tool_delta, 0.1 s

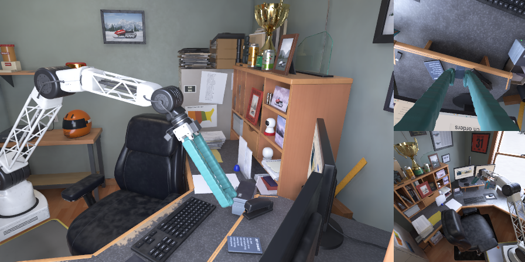R 115 511 782, 53 82 -20, 37 -1 93, 26. Camera 771, 0 32 95, 100 -1 0

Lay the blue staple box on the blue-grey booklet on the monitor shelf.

R476458531503499503492
